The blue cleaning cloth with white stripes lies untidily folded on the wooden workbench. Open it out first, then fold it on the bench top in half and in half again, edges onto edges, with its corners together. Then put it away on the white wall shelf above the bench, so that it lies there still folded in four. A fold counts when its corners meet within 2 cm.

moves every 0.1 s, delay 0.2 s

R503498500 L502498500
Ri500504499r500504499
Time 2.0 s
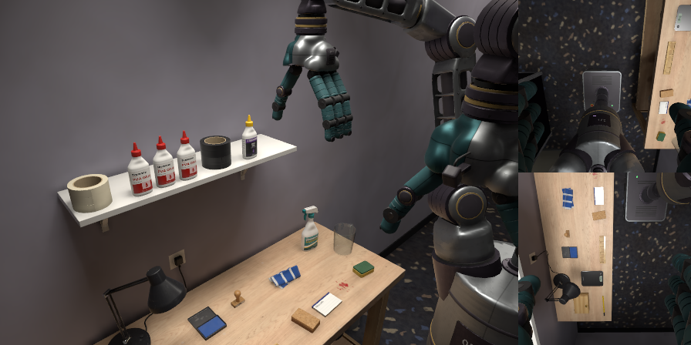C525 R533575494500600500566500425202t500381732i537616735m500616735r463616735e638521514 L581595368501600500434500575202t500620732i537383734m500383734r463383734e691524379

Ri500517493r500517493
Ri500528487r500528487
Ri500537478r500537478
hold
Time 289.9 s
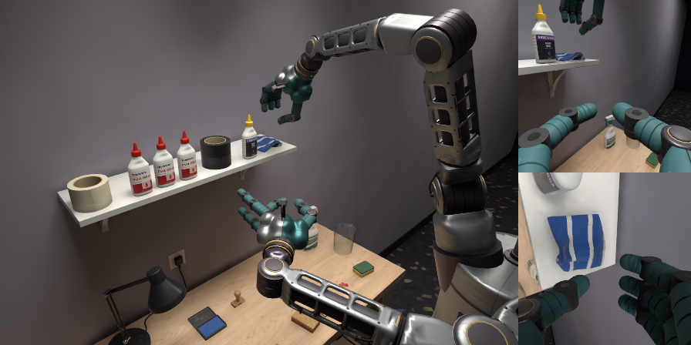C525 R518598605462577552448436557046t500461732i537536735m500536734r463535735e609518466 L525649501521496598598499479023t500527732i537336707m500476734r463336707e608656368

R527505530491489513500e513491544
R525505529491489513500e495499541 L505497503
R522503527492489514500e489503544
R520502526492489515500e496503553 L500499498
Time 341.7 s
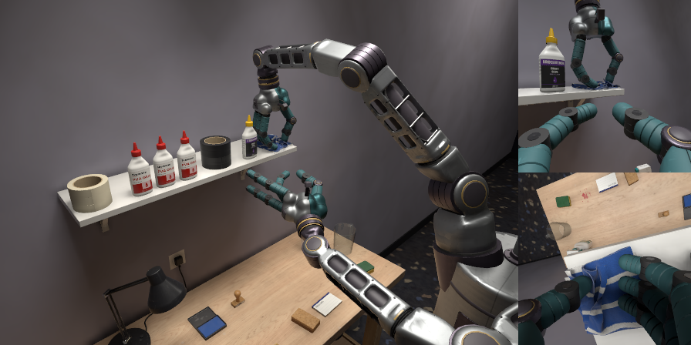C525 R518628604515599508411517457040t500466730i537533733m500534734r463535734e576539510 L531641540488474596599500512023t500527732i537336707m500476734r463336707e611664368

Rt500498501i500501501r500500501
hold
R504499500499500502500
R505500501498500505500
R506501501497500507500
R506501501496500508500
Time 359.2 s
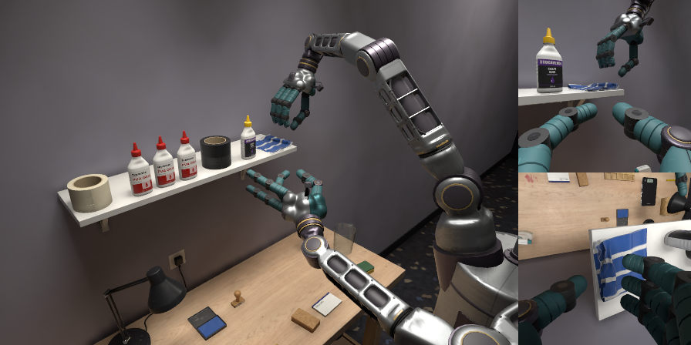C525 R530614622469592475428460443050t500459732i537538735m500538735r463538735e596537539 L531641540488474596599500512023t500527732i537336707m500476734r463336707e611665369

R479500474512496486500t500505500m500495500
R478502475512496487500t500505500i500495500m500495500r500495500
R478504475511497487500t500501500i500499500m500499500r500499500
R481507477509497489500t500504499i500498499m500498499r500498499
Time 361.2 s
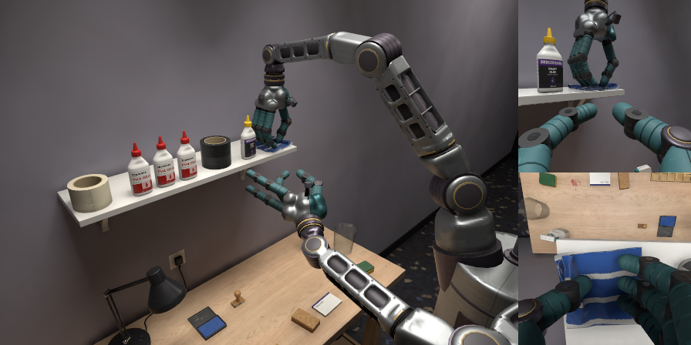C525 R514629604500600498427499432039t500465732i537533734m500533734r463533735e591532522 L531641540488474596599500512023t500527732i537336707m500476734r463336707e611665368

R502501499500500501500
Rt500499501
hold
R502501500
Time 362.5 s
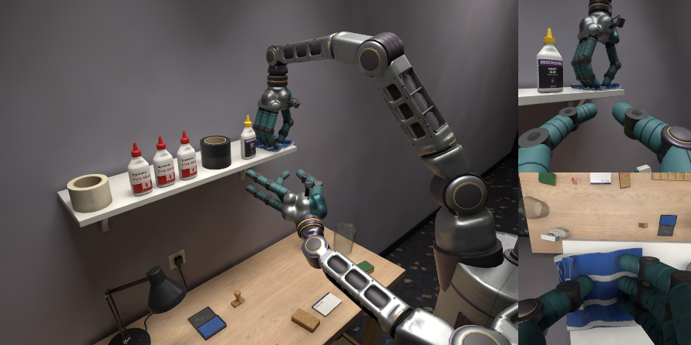C525 R516629606499600498427498432038t500466731i537533734m500533734r463533735e592532523 L531641540488474596599500512023t500527732i537336707m500476734r463336707e611665369

Rt500495500
Rt500495500
Rt500493501
Rt500493501
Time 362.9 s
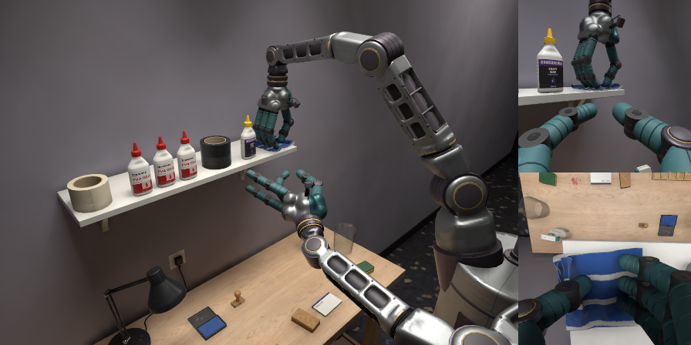C525 R516629606499600499427498432040t500464731i537533735m500533734r463532735e592532523 L531641540488474596599500512023t500527732i537336707m500476734r463336707e611665369

Rt500493501
Rt500493501
Rt500493501
Rt500493501
Rt500493501
Rt500493501
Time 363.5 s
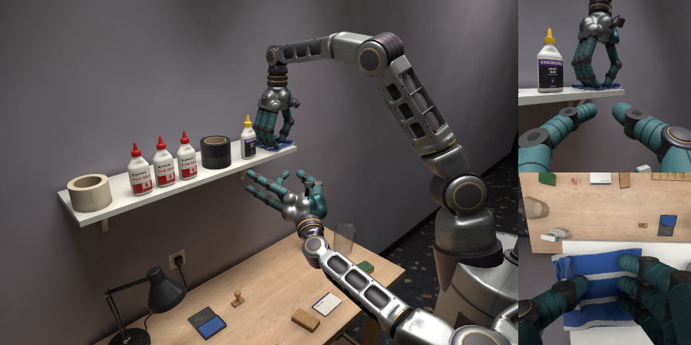C525 R516629606499600498427498432045t500459731i537532735m500533734r463532735e592532523 L531641540488474596599500512023t500527732i537336707m500476734r463336707e611665369

Rt500493501
Rt500493501
Rt500492501
hold
Rt500492501
hold
Rt500492501
hold
Rt500492501
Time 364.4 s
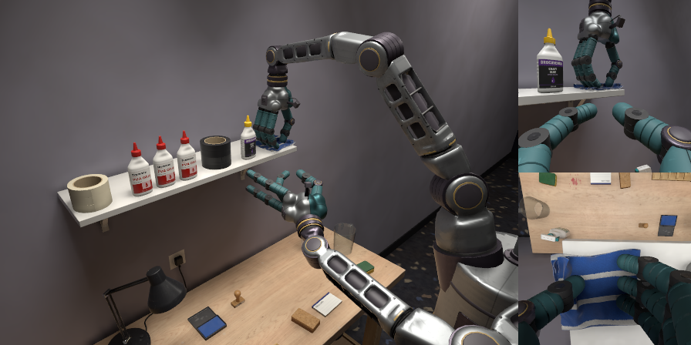C525 R516629606499600498427498432051t500453731i537531734m500532734r463532735e592532523 L531641540488474596599500512023t500527732i537336707m500476734r463336707e611665369

hold
Rt500492501
R503500500
Rr500501500
Rt500493501
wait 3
Rt500491501
hold
Rt500491501
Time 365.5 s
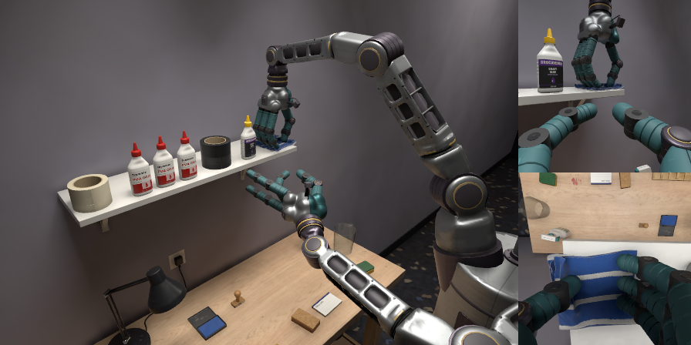C525 R517629606499600499427498432056t500448731i537531734m500532734r463532735e592532523 L531641540488474596599500512023t500527732i537336707m500476734r463336707e611665369

Rt500491501
Rt500491501
Rt500491501
Rt500491501
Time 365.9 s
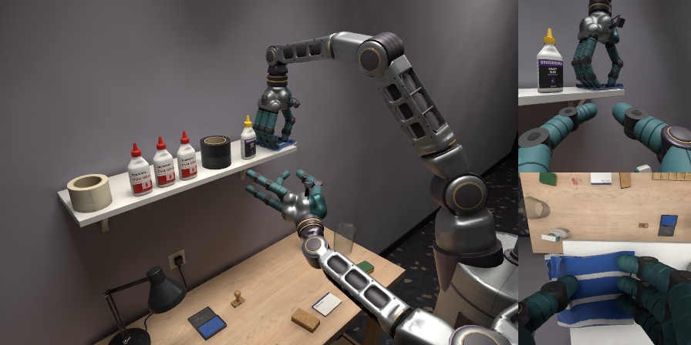C525 R517629606499600499427498432062t500442732i537531734m500532734r463532735e592532523 L531641540488474596599500512023t500527732i537336707m500476734r463336707e611665369

Rt500491501
Rt500491500
Rt500492500
Rt500492500
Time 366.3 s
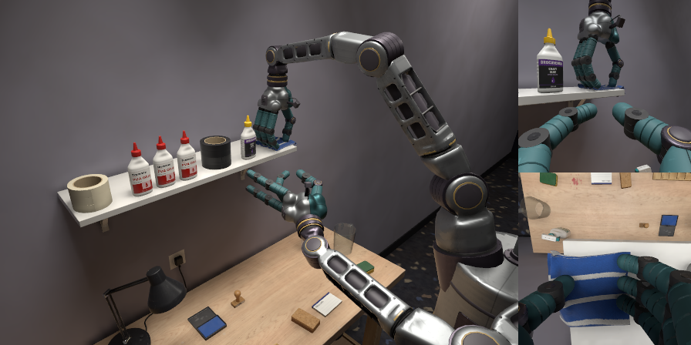C525 R517629606499600499427499432068t500436733i537531735m500532734r463532735e592532523 L531641540488474596599500512023t500527732i537336707m500476734r463336707e611665369

Rt500492500
hold
hold
hold
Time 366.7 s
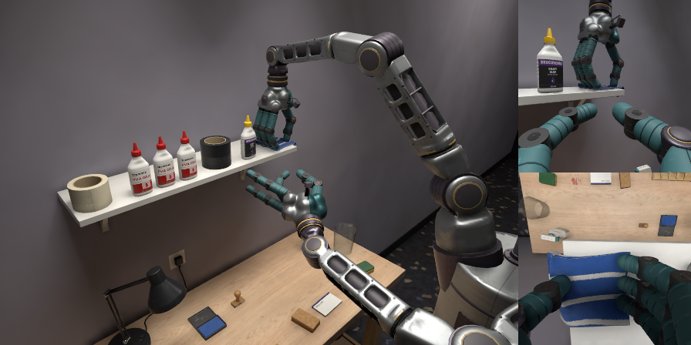C525 R517630606499600498427498432075t500429732i537531734m500532734r463532734e592532523 L531641540488474596599500512023t500527732i537336707m500476734r463336707e611665369

hold
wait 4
Rt500492499
hold
Rt500492499
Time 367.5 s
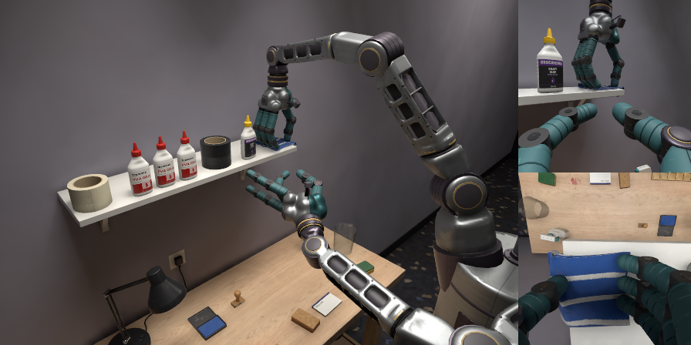C525 R517630606498600498427498432078t500426732i537531734m500532734r463532734e592532523 L531641540488474596599500512023t500527732i537336707m500476734r463336707e611665369

Rt500494500
hold
hold
Rt500497500
Rt500497500
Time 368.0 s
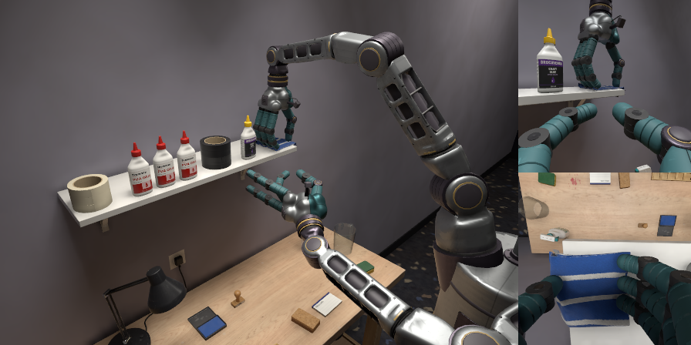C525 R517630606498600498427497432087t500417732i537531734m500532734r463532734e592532523 L531641540488474596599500512023t500527732i537336707m500476734r463336707e611665369

Rt500497500
Rt500497500
Rt500497500
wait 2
R502500500500500501500
R503501500499500501500
R503501501498500503500
R503501501497500504500
hold
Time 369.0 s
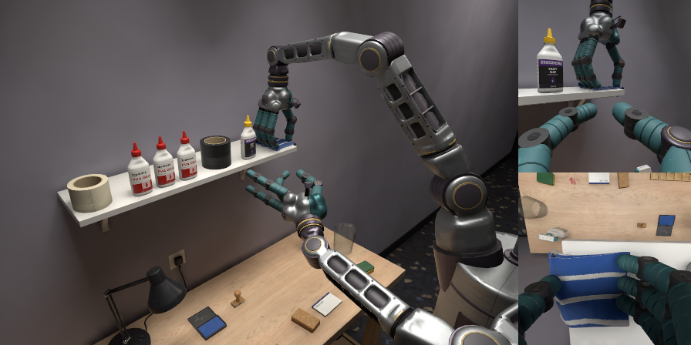C525 R517630606497600497427496432089t500415732i537531734m500532734r463532734e593532524 L531641540488474596599500512023t500527732i537336707m500476734r463336707e611665369

hold
hold
R502500499
hold
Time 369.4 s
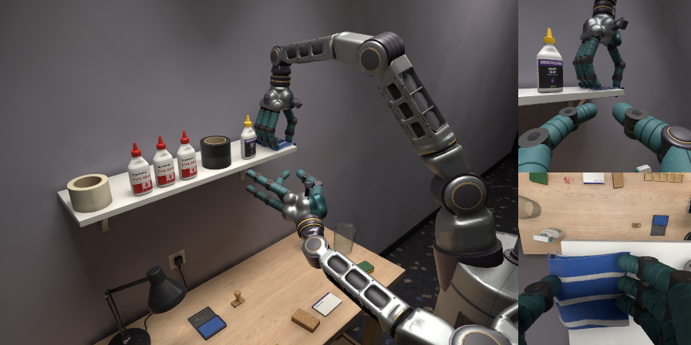C525 R517630606494600494427492432089t500415732i537531734m500532734r463532734e593532525 L531641540488474596599500512023t500527732i537336707m500476734r463336707e611665369

R502500499502500498500
R501498498505500494500
R500497497508500491500
R498497496511500489500
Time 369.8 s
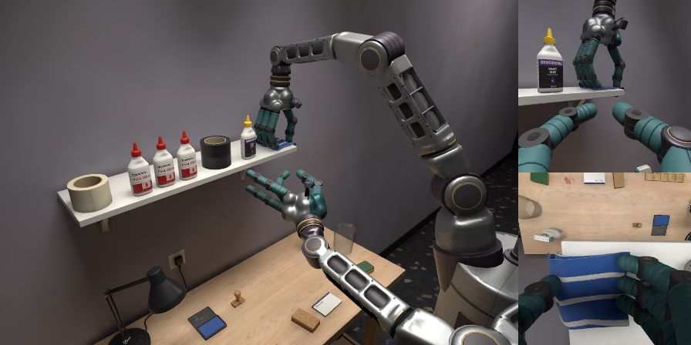C525 R517630606495600495427493432089t500415732i537531734m500532734r463532734e593532524 L531641540488474596599500512023t500527732i537336707m500476734r463336707e611665369

R499496496512500488500
R499496496512500488500
R500497498509500490500
R501498499505500494500
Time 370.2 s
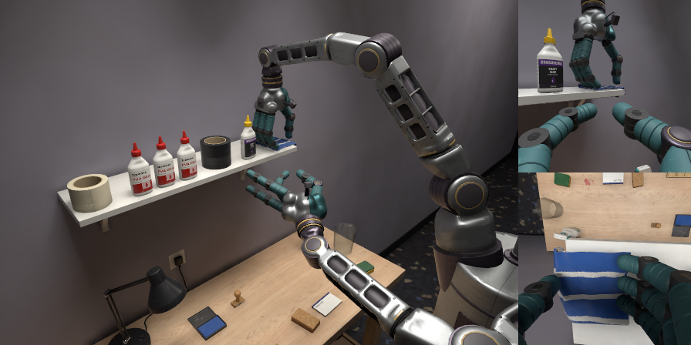C525 R516629606509599508427512432090t500414732i537531734m500532734r463532734e589532520 L531641540488473596599500512023t500527732i537336707m500476734r463336707e611665369

hold
R504499501 L503498501
hold
hold
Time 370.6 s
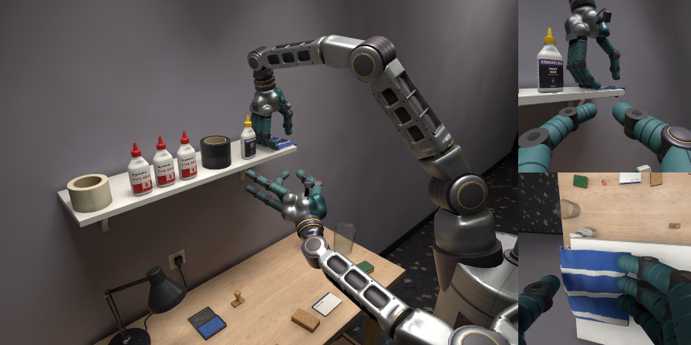C525 R516628605518597516429524434091t500413732i537531734m500532734r463532734e585534517 L531641540488474596599500512023t500527732i537336707m500476734r463336707e611665369

R502499500 L502499499
R503496501499500502500
R506488504495499506500
R513484510493498508500
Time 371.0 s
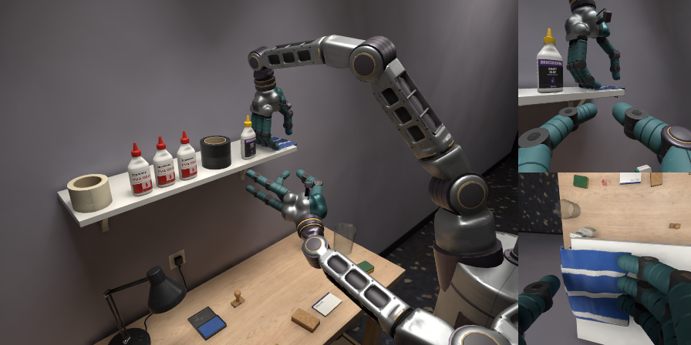C525 R516628605518597516429524434091t500413732i537531734m500532734r463532734e585534517 L531641540488474596599500512023t500527732i537336707m500476734r463336707e611665369

R522488518493499508500 L504497501
R525497520494500507500
R520504517496500505500 L502498500
R512508510498500503500
